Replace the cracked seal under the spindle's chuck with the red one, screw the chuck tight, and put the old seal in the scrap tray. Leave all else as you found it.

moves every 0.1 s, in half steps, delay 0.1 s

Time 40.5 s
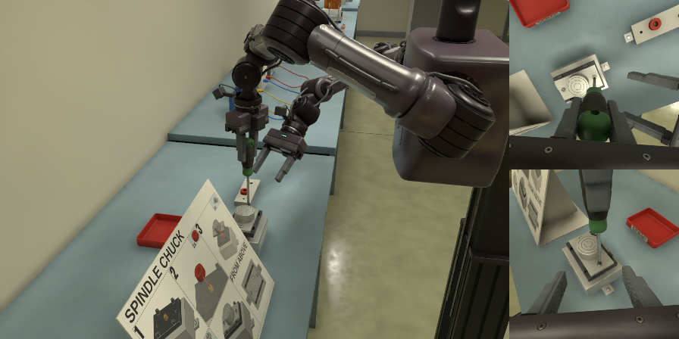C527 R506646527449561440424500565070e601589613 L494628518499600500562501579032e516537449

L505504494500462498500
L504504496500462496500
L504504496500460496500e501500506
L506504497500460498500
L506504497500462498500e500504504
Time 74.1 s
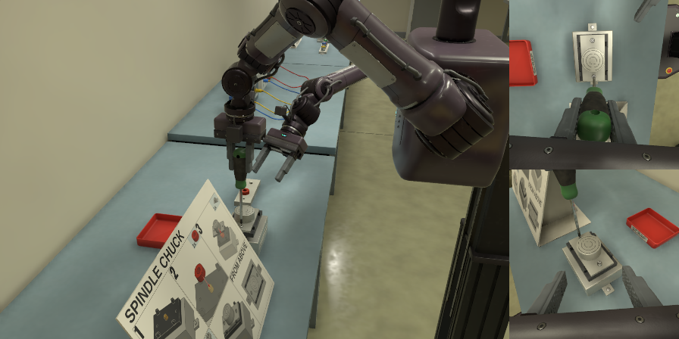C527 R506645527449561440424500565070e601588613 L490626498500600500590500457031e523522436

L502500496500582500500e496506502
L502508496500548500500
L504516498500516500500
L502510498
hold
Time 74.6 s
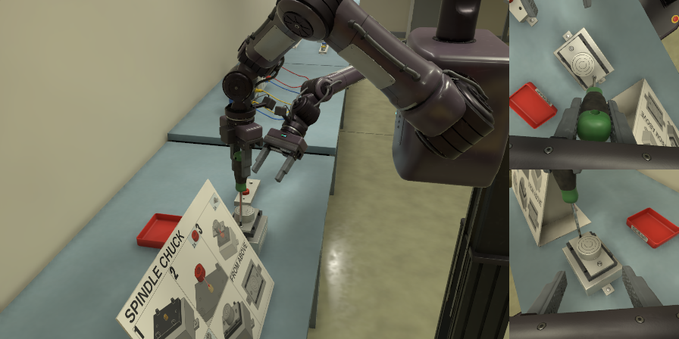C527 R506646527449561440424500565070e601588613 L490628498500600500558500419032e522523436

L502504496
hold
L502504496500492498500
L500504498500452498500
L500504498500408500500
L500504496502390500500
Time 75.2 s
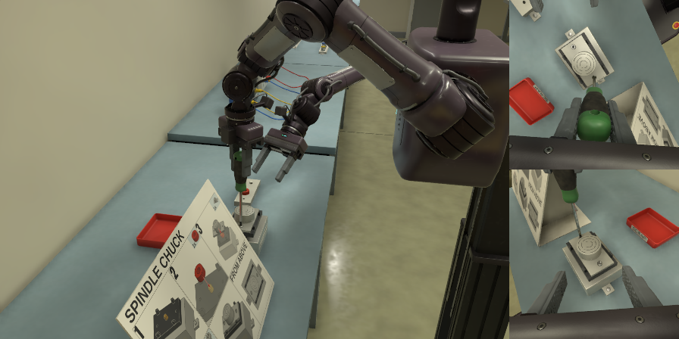C527 R506646527449561440424500565070e601588613 L490628498500600499570500429032e521525436

L501504494502386500500
L501504494502384498500
L501504494500384498500
L503504494500384498500
L503504494500386498500e486526495
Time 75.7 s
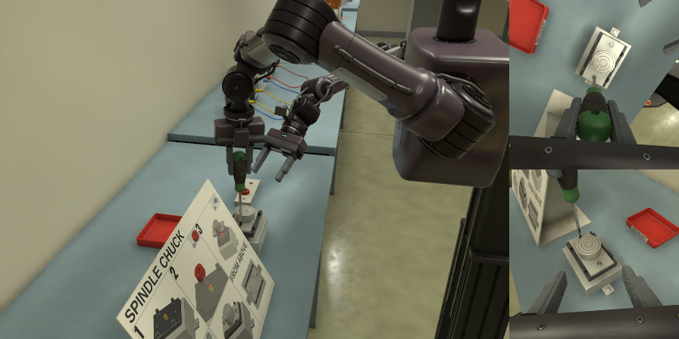C527 R506646527449561440424500565070e601588613 L489628498500600500596500527032e516533431

L505504494500386498500
L505504494500384498500e492516497
L505504492500384498500e494512499
L507504495500386498500e498504502
L507504495500386498500e498506502
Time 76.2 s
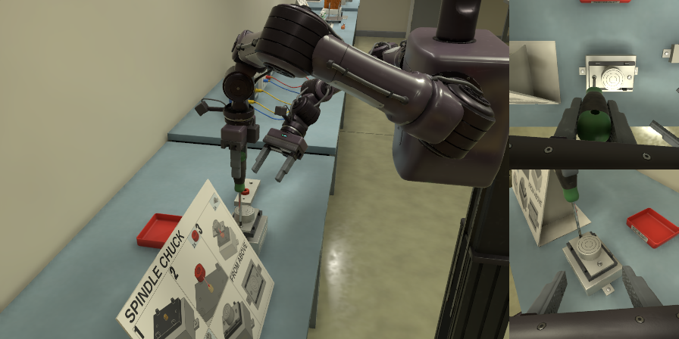C527 R506646527449561440424500565070e601588613 L489628497499600500520500598032e513537429

L507504495500386496500e498504502
L507504495502384496500e498504500
L508504497502384496500e500502504
L508504499500386498500e496508504
L508504499500386498500e498504504
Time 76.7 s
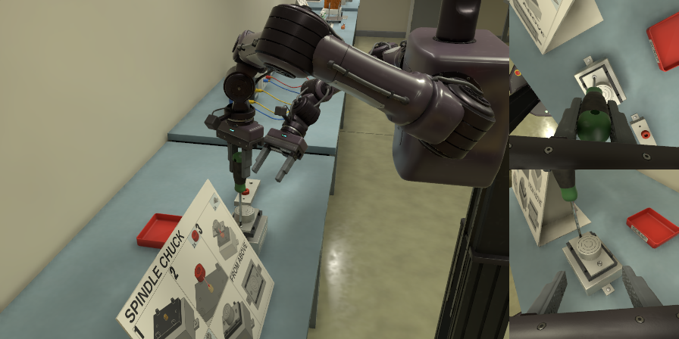C527 R506646527449561440424500565070e601589613 L490628496499600500422499563032e514537429

L506504499502386496500e496508500
L506504499502386498500e498506502
L506504501502386498500
L506502501502392498500
L504494498502432498500
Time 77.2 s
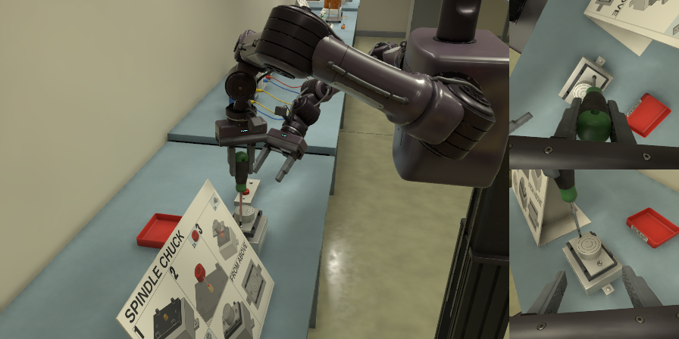C527 R506646527449561440424500565070e601589613 L491628497499600499408499461032e513538429

L502486498502484498500
L502486498502546498500
L502492496500594500500
L503496494500612500500e511476509
L500498496500614500500
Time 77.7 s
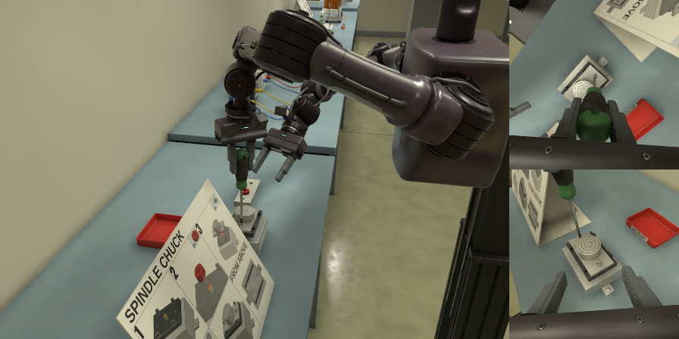C527 R506646527449561440424500565070e601588613 L491626497500600500405500468031e513538428

L498498496500616500500e513474511
L498500496500616500500
L500498498502616500500e515474514
L500498498502614502500
L500498498500614502500
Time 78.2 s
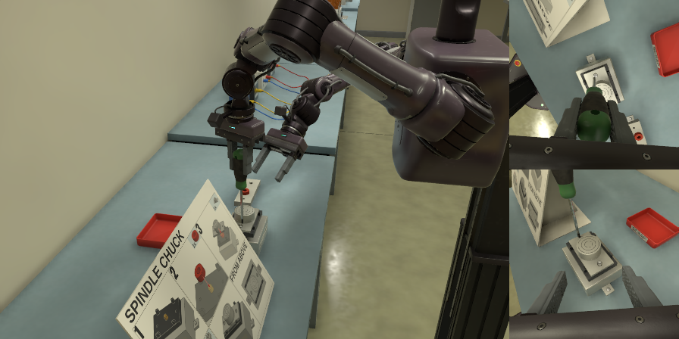C527 R505646527449561440424500565070e601588613 L490626497501600500430500571031e517530431

L500498498500616500500e518474522
L500498500500616500500
L500498500500616500500
L502498500500616500500e509490513
L502498498502616500500e501498506
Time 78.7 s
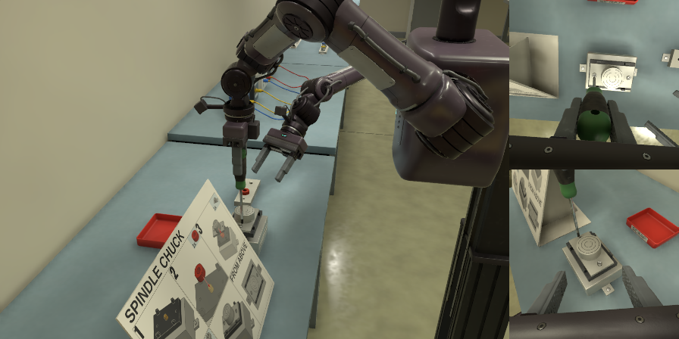C527 R506646527449561440424500565070e601588613 L490626497500600500533500594031e522523435

L502498498502614500500e498504504
L502498498500614500500e497504506
L504498500500616500500e497504508
L504498500500616500500e497504506
L504500498500616500500e501500506
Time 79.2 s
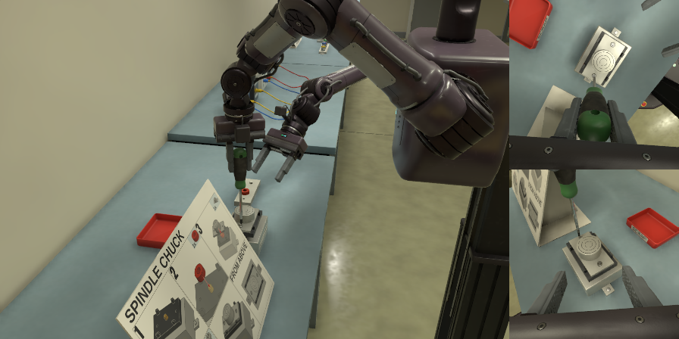C527 R505646527449561440424500565070e601588613 L490626498500600500599500511031e523522436

L504498498500614500500e500502504
L504498496500602500500e498502502
L504500496500582500500
L502508496500548500500
L502514498500516500500
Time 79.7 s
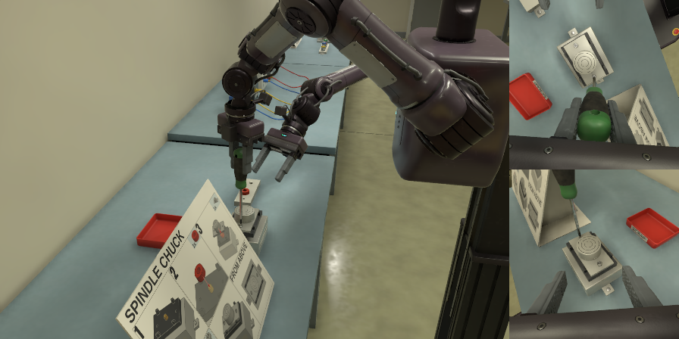C527 R505646527449561440424500565070e601588613 L490626498500600500564500423031e523522436

L502510498
hold
hold
L502504498500452500500e475532485
L500504498500404500500
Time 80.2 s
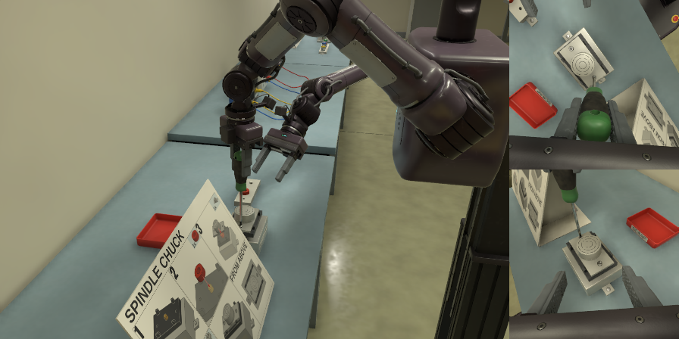C527 R506646527449561440424500565070e601588613 L490628498500600500558500419031e523522437

L498504496502386498500
L499504494502386498500
L501504494502386500500
L503504494500384500500
L503504494500386498500e486522497
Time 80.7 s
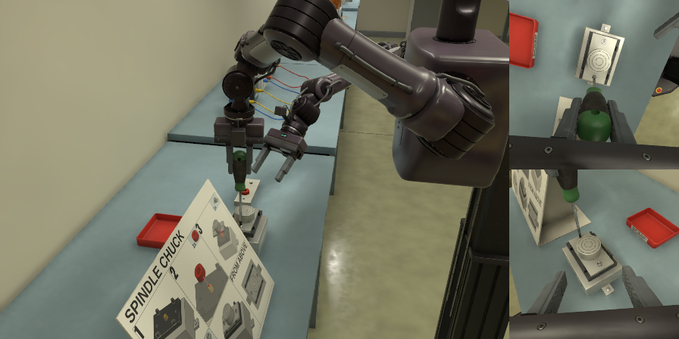C527 R506646527449561440424500565070e601588613 L490628498499600500600501506032e516532432

L503504494500386498500
L505504494500386498500
L505504492500386498500e490522495
L505504492502384496500e498506500
L505504492500384496500e500502502
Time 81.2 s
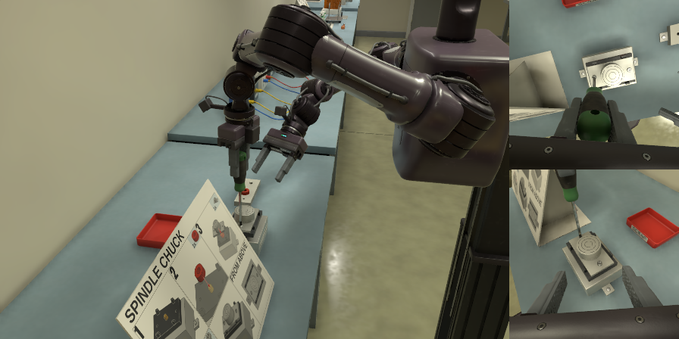C527 R506646527449561440424500565070e601588613 L489628497499600500541501591032e513537429

L507504495500386498500e498504504
L508504497500386498500e498506504
L508504497500386496500e500502504
L506504497502386496500e498504502
L508504497502386496500e498504502
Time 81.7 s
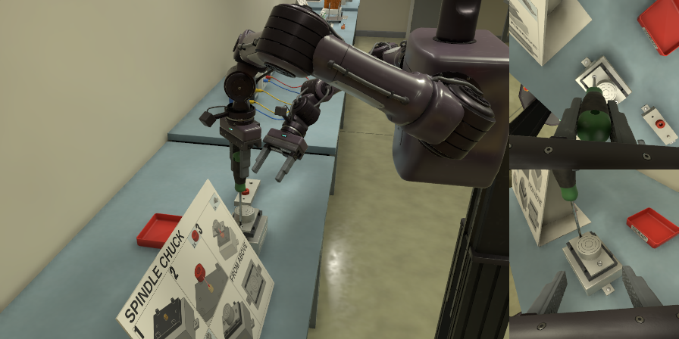C527 R506646527449561440424500565070e601589613 L490628497498600500437499578032e514536429

L508504499502386496500e496508502
L508504499502386498500e496506502
L508504501502386498500e496508502
L506504501502386496500e500502504
L504502500502394496500
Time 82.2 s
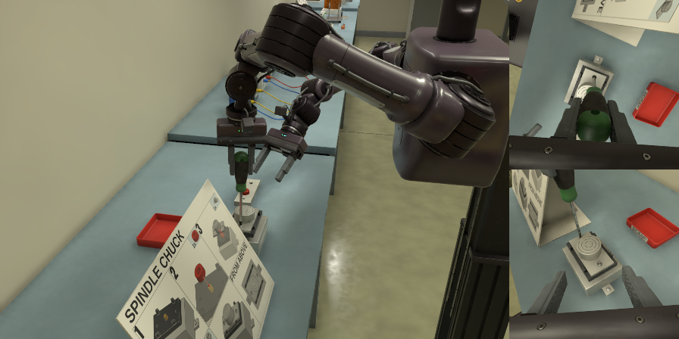C527 R506646527449561440424500565070e601588613 L491628497498600499402498481032e513537429

L504494500502434498500
L504486498502484498500
L504486496502546498500
L503492494502594500500
L500496496500612500500
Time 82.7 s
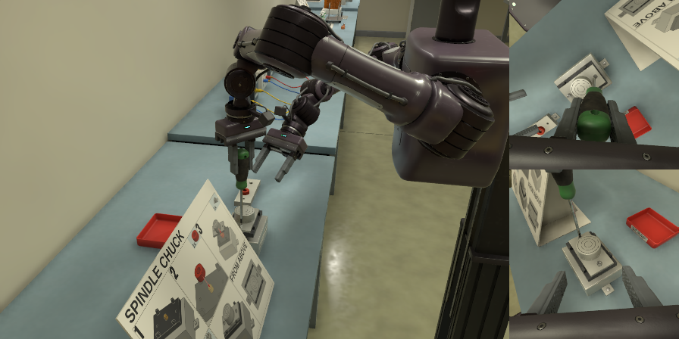C527 R505646527449561440424500565070e601588613 L491626497500600500414500449031e514536428

L498498496500614500500e513476513
L498500498500614500500
L500500498500616502500
L500498496500616502500e517474516
L500496496500616500500
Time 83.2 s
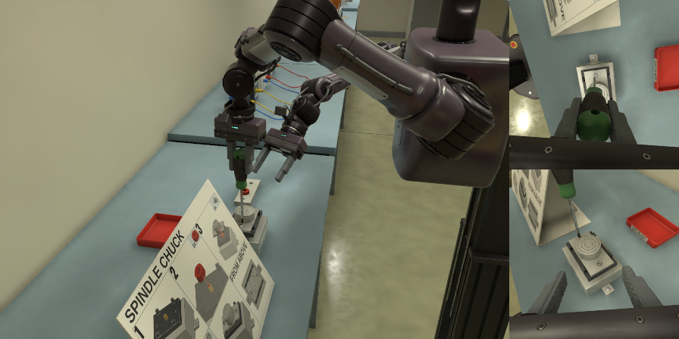C527 R506646528449561440424500565070e601588613 L490626497500600500416500554031e517530431

L500498498502616500500e518474520
L500498500502616500500
L500498500500616500500
L500498500500614500500e510488517
L500498500500616500500e501500508
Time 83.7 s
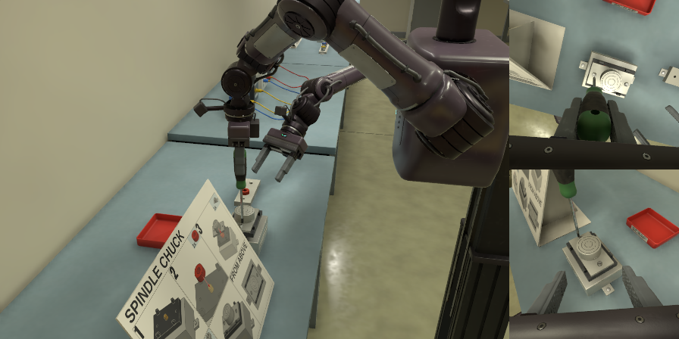C527 R506646527449561440424500565070e601588613 L490626497500600500511500599031e523522435

L500498498502616500500e499502506
L502498498502616500500e494508501
L504498500500616500500e494508503
L504500500500614500500e495506506
L504500498500614500500e499500506
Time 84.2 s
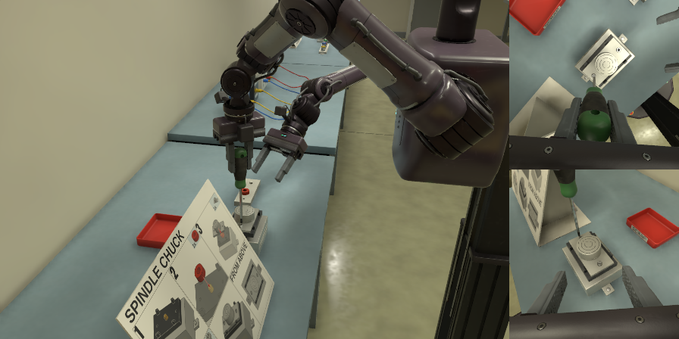C527 R506646527449561440424500565070e601588613 L490626498500600500594500533031e523522435

L504498498500616500500e498502502
L506498499500614500500e498504502
L504498496500602500500e500502504
L504500496500584500500
L504508498500548500500
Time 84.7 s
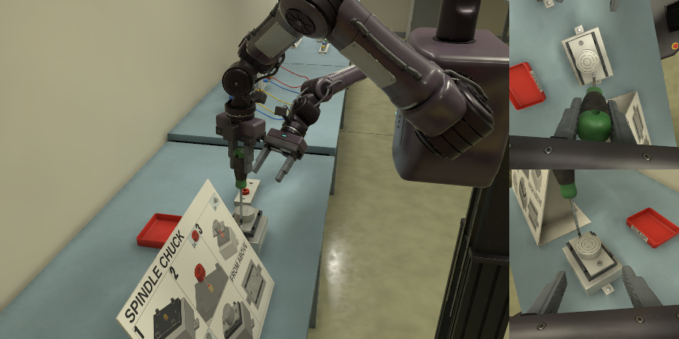C527 R506646527449561440424500565070e601588613 L490626498500600500574500433031e523522436

L502514498
L500510496500502500500
hold
hold
L502504498500452500500e475530487
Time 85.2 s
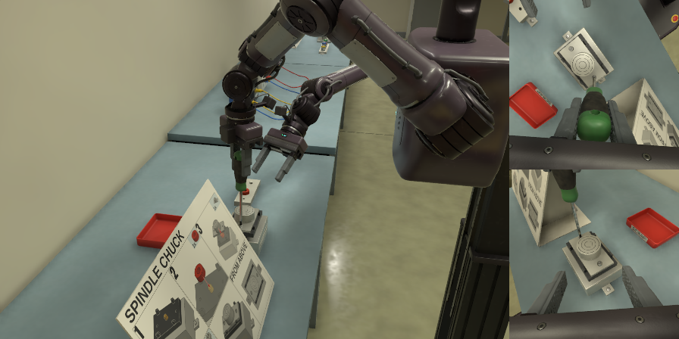C527 R506646527449561440424500565070e601588613 L490628498500600500558500418031e523522437

L500504498500402500500
L498504496502386498500
L501504494502386498500
L501504494502386500500
L503504494500384498500
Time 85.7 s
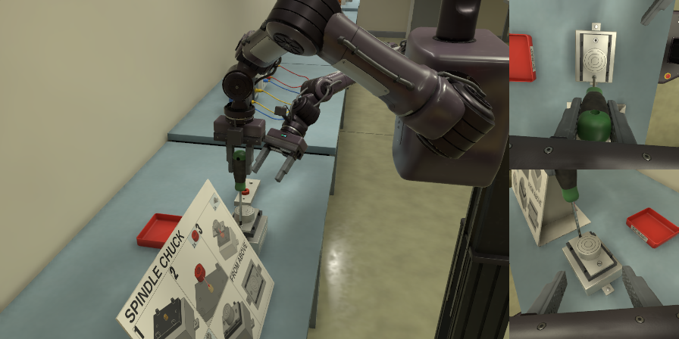C527 R505646527449561440424500565070e601588613 L490628498499600500599500484031e517530432

L503504494500384498500e486524497
L503504494500386498500
L505504494500386498500e488524497
L505504494500390498500
L505504494500418496500e494514499
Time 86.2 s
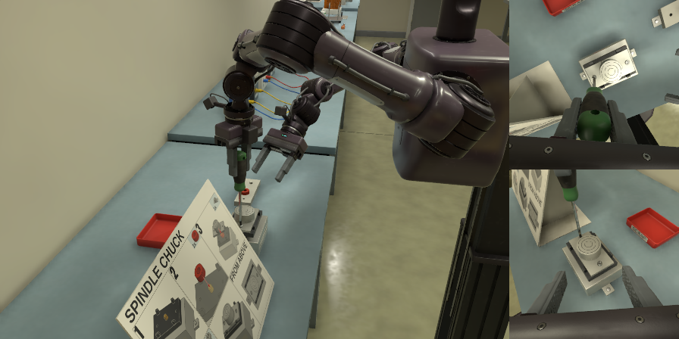C527 R506646527449561440424500565070e601588613 L489628498499600500560501580031e514536430

L505504494500446496500
L507504495500458498500e498504504
L506504497500460498500e501494506
L504504496500462496500
L504504496500456496500
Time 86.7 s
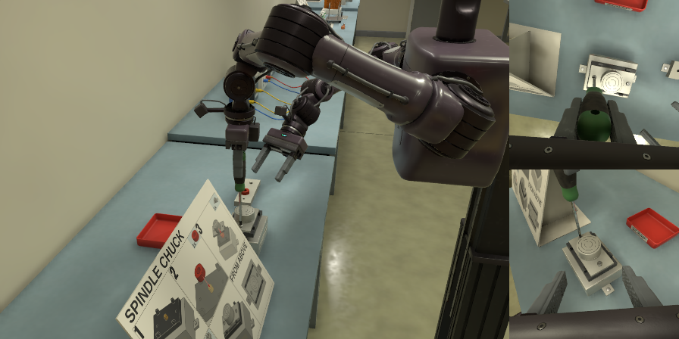C527 R506646527449561440424500565070e601588613 L489628497498600500507500600031e514536429

L507504495500428496500e498508502
L507504495502402496500e500502502
L508504497502390498500e500500502
L508504497500386498500e496506502
L508504499502386496500e498506504
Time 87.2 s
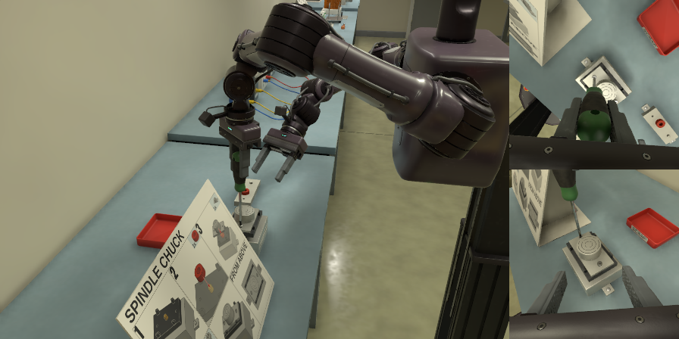C527 R506645527449561440424500565070e601588613 L490628497498600500438499578031e514536429

L506504499502386496500e496508500
L508504499502386496500e498506502
L508504499502384498500e496508500
L506504501502384498500e498504504
L506502501502394498500
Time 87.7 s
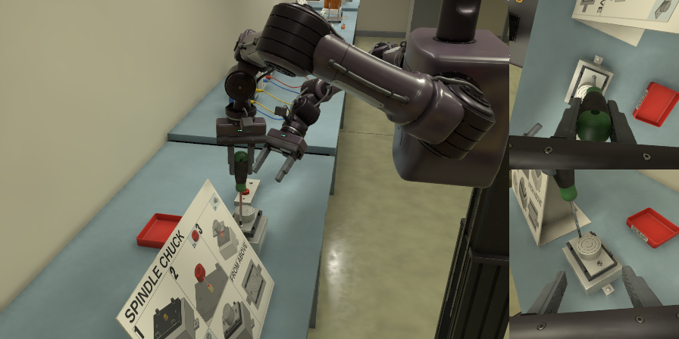C527 R506646527449561440424500565070e601588613 L490628497499600499402498481031e514537429

L504494500502434498500
L504486498502486498500
L502486496502546498500
L502492496502592500500
L502496496500612500500e511478509
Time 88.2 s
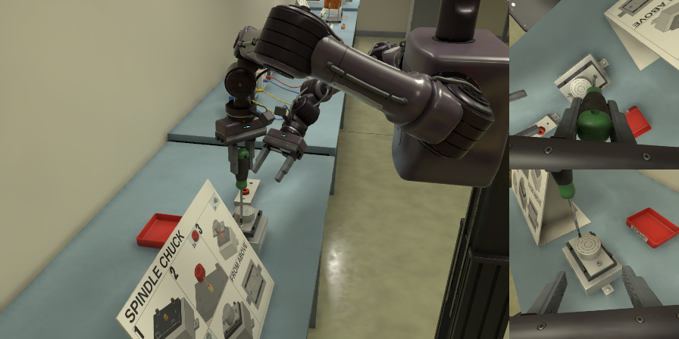C527 R505646527449561440424500565070e601588613 L491626497500600500414500449031e514536428

L500498496500616500500
L498498496500614500500e515474514
L498500496500614500500
L498498498500616502500
L498498498500616502500e518472518
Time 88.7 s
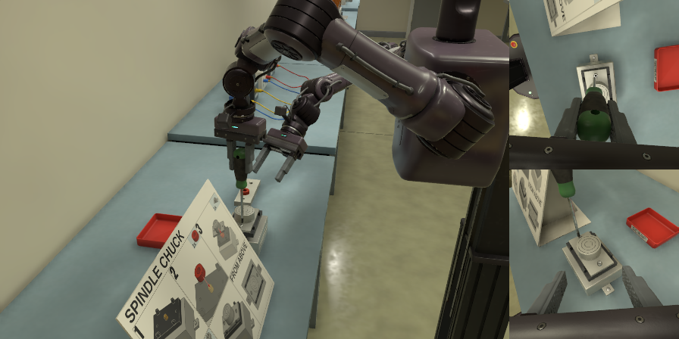C527 R506646527449561440424500565070e601588613 L490626497500600500415500553031e517530431

L500498498500616500500
L502498498500616500500
L500498500502616500500e520476522
L500498500502614500500e512486517
L502498500500616500500e499502508
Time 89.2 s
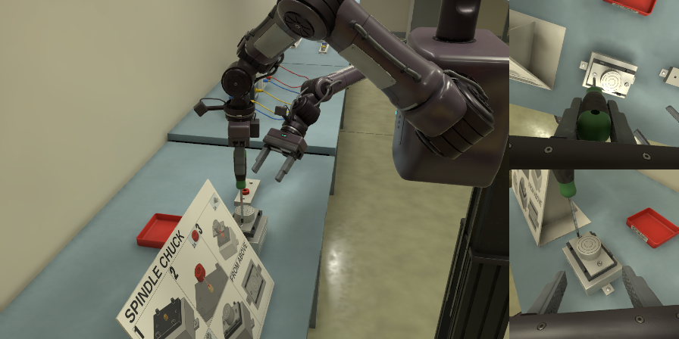C527 R506646527449561440424500565070e601588613 L490626497500600500512500599031e523522435

L502498500500616500500e497504506
L500498500500616500500e496508504
L502498498500610500500e494508501
L504498498500582500500e492508499
L504498498500554500500
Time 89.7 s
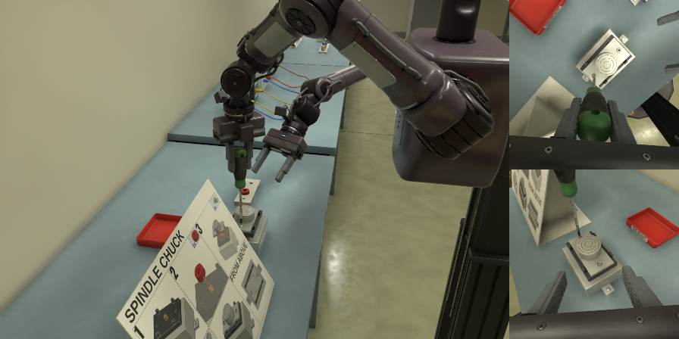C527 R505646527449561440424500565070e601588613 L490626498500600500594500535031e523522436

L504500498500540500500
L502498498500538500500
L502498498500538500500
L502498496502544500500e496506500
L504498496502572500500e490512495
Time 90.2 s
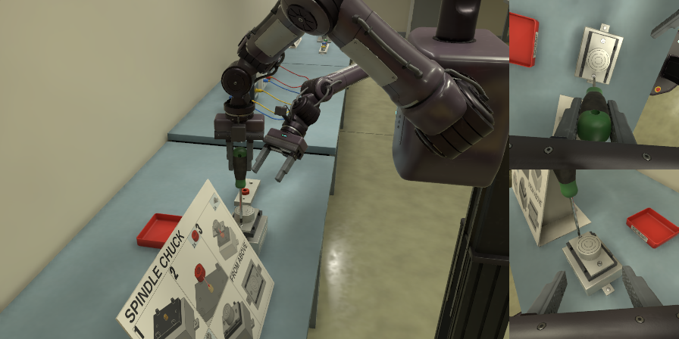C527 R506646527449561440424500565070e601588613 L490626498500600500600500491031e524521437

L504498496500598500500e494508501
L504498498500598500500e499502508
L504500498500582500500
L504508496500548500500
L502516496
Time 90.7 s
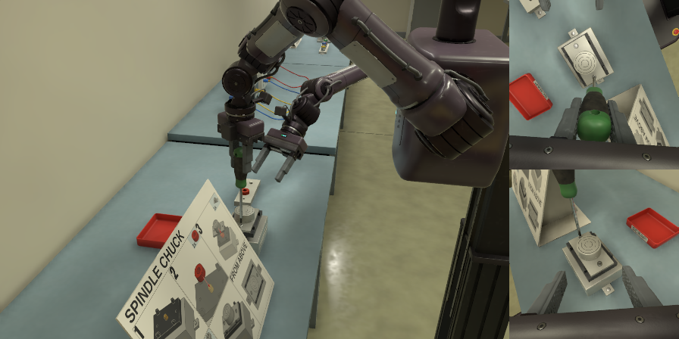C527 R505646527449561440424500565070e601588613 L490626498500600500563500423031e524521436

hold
L502504498
hold
hold
L502504498500452500500e475530487
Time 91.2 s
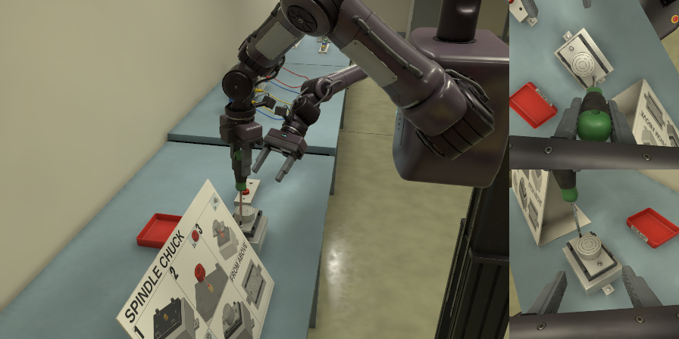C527 R506646527449561440424500565070e601588613 L490628498500600500558500419031e523522437

L500504498500404500500
L498504496502386498500
L501504494502384498500
L501504494500386500500
L503504494500386500500
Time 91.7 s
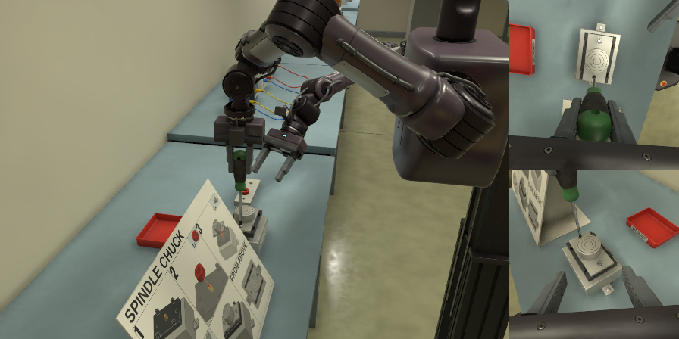C527 R505646527449561440424500565070e601588613 L490627498499600500600501495031e517529433

L503504494500384498500e486524495
L503504492500384498500
L503504492500384498500
L505504492500384498500e490522497
L505504492500386496500e498506502
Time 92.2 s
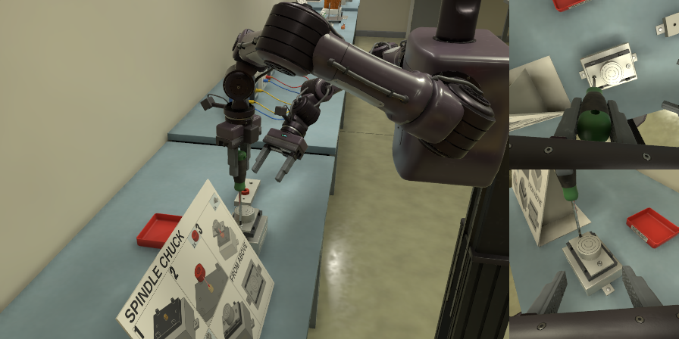C527 R506646527449561440424500565070e601588613 L489627497499600500550501586031e514536429

L507504495500386496500e498502504
L507504495500384496500e498504504
L509504495500384496500e498506502
L508504497500386496500e500502502
L508504497500386496500e496506502
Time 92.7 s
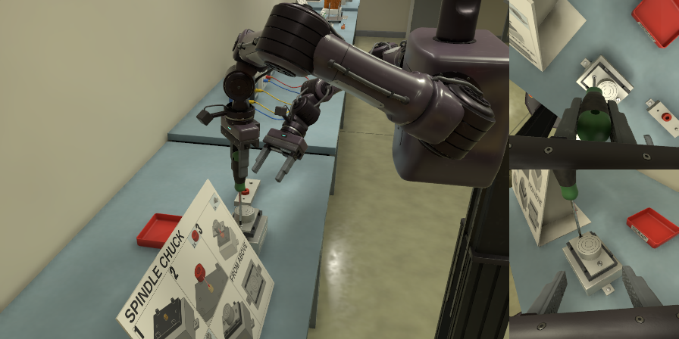C527 R506646527449561440424500565070e601588613 L489627497498600500446499584031e514536429

L508504497502386496500e496506502
L508504499502386496500e496508500
L508504499502386498500e498506502
L508504501502384498500e496508502
L506504501502384496500e498504502
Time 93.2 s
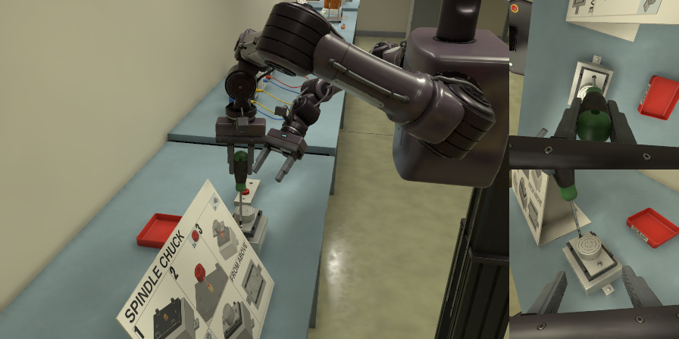C527 R506646527449561440424500565070e601588613 L490627497498600499400498492031e514536429

L506502501502394498500
L506494501502434498500
L504486498502484498500
L502486496502544496500
L503492494502592498500
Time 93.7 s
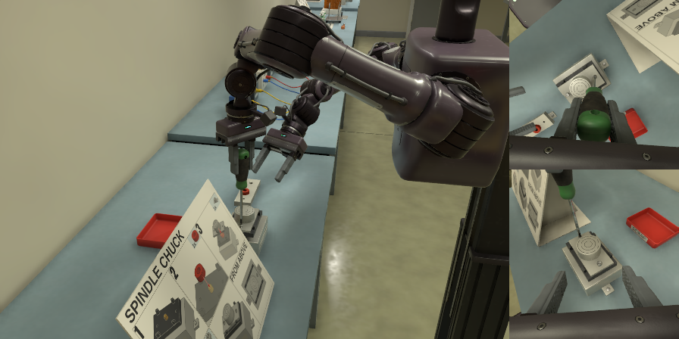C527 R505646528449561440424500565070e601588613 L491626497500600499419500442031e513537429

L500496496502612500500
L500498496500616502500e515474514
L498500496500616502500
L498498498500616500500e515474516
L498498498500616500500
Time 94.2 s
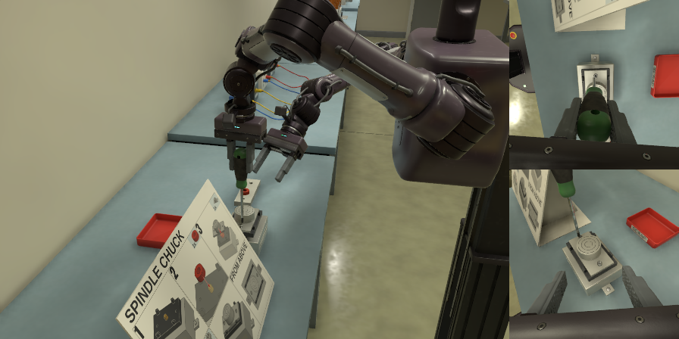C527 R506646527449561440424500565070e601588613 L490626497500600500410500544031e517531430

L500498498500614500500e518474518
L500498498502614500500
L500498498502616502500
L500498498500616502500e520474524
L500498500500616500500e512486519
